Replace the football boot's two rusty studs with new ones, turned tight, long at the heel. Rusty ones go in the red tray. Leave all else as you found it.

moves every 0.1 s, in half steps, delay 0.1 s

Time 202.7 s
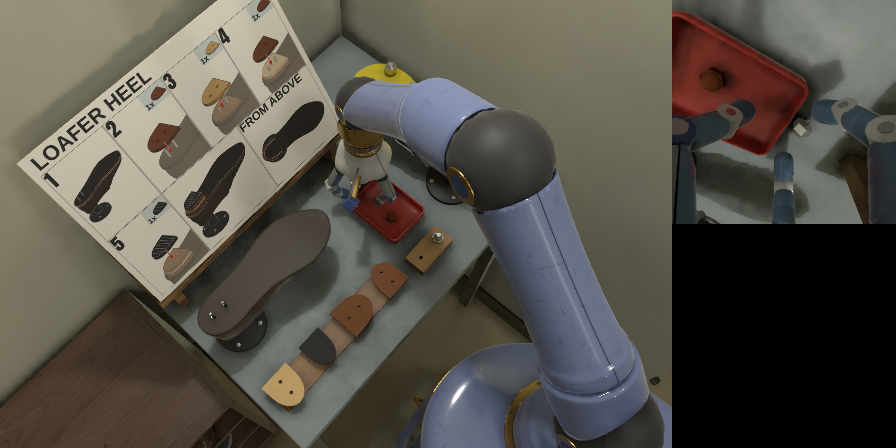C567 R499741374500600500427500568052t500466647i529517647m470517647e530625320

R500510500
R502512499
R502512499
R502510499
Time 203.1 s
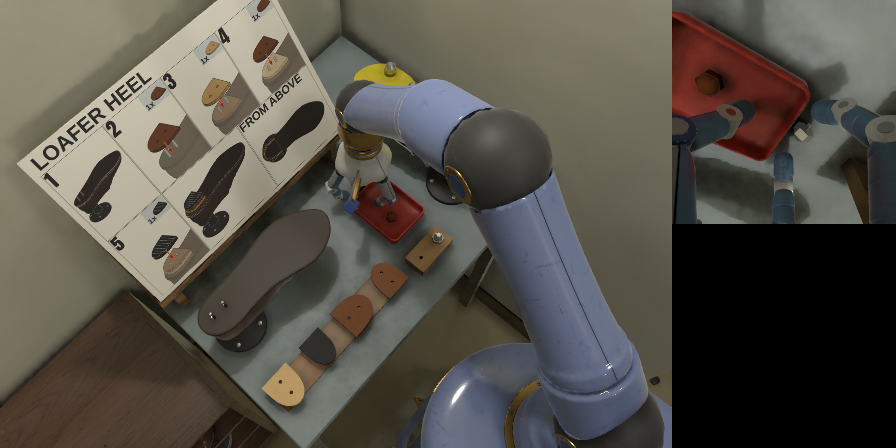C567 R499743374500600500427500568052t500466647i529517647m470517647e530626321

R504506495
R508502493
R509500492
R509500492
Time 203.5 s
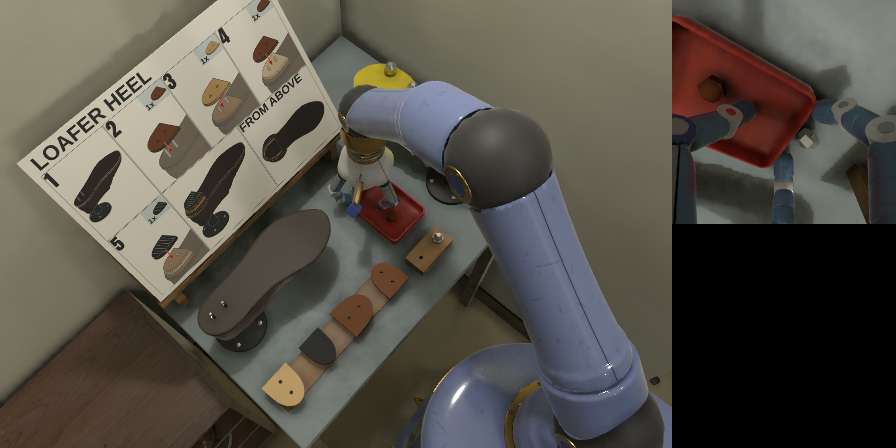C567 R500744372500600500427500568052t500466647i529517647m470517647e530626321

R508500490
R509498492
R509498492
R511500491
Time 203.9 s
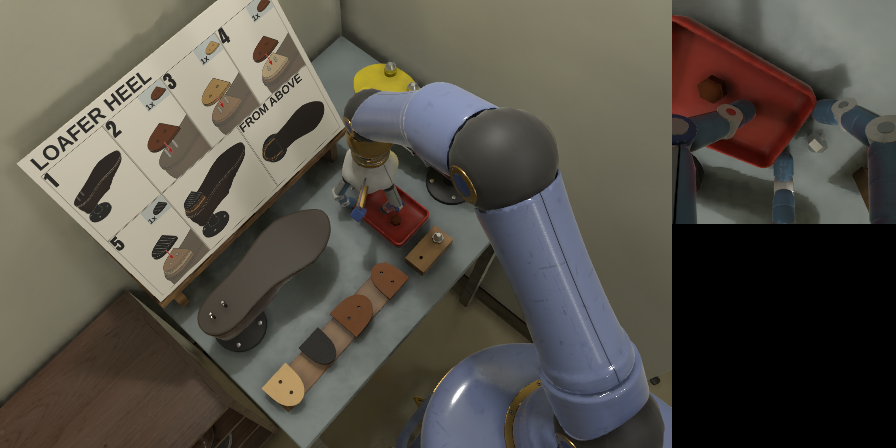C567 R502744371500600500427500568052t500466647i529517647m470517647e531624320

R509500492
R509500492
R509500492
hold
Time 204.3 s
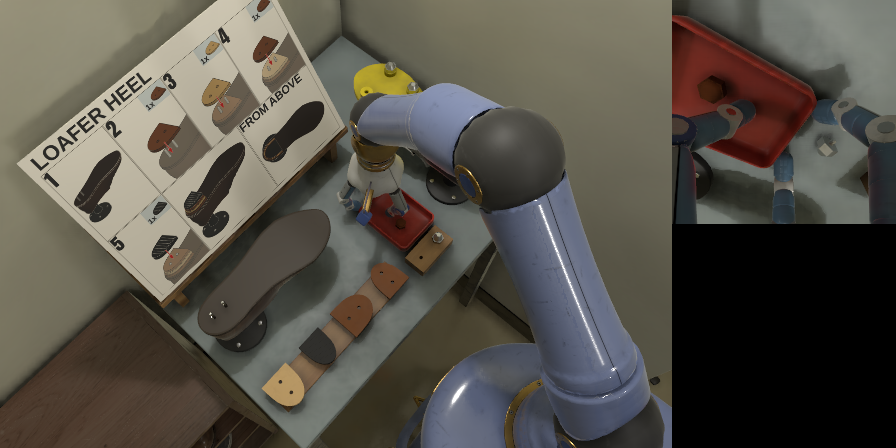C567 R504744369500600500427500568052t500466647i529517647m470517647e532623320

hold
hold
R500498500t500504500i496498500m504498500
R500496500t500510500i495497500m509495500
R500494500t500510500m509495500
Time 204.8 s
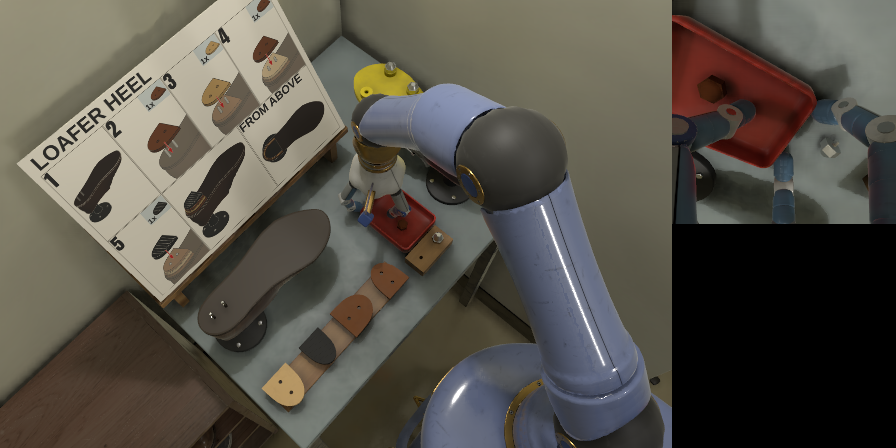C567 R504744369500600500427500568049t500468647i528516647m472516647e532623319

R500494500t500505500i495497500m505497500
R500492500t500503500i495497500m503498500
R498490501t500506498i491495497m508495497
R498488501t500514495i484491492m518490492
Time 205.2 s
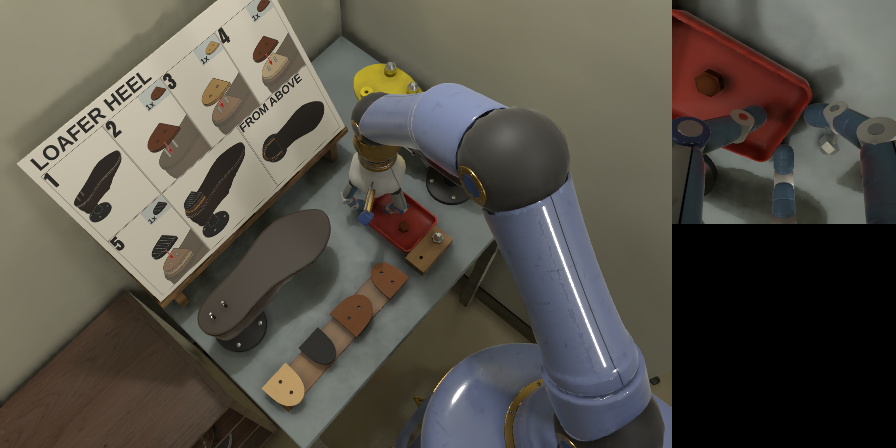C567 R504743369500600500427500568033t500476647i522512647m479512647e533622319

R498490501t500499500i500500501m500501500
R500490500500490500500t500495502i504503502m495503502
R498490501500476500500
R498488501500468500500i504502501
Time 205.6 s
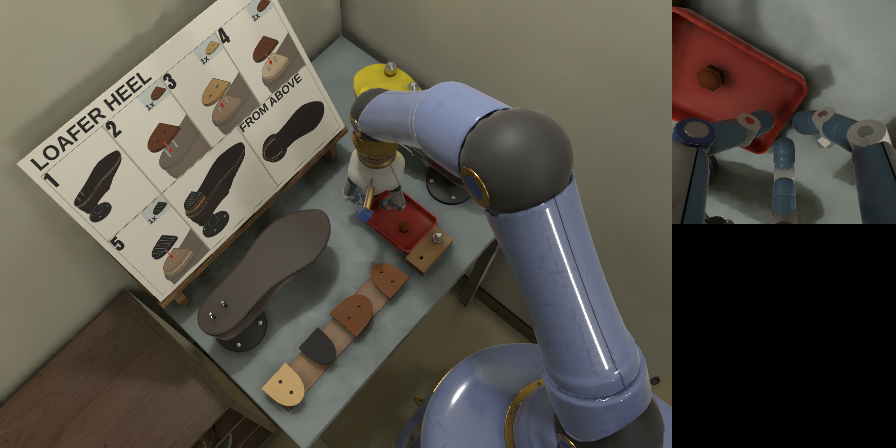C567 R504741369500600500424500565026t500478646i518511646m483510646e534621318

R498488504500464500500
R496490505500462500500
R492492507500460500500
R492494507500460500500
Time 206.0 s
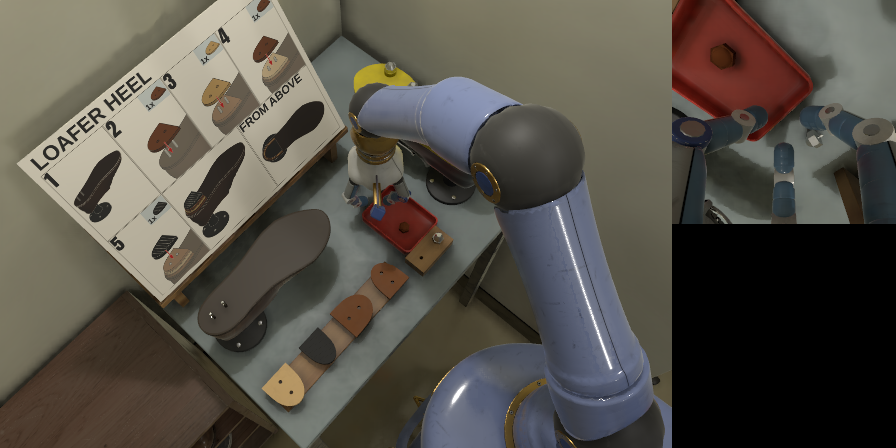C567 R503738370500600500409500542030t500476647i520511646m480511646e536621319

R492494507500462500500
R494496509500462500500
R492498510500462500500
R492500510500462500500
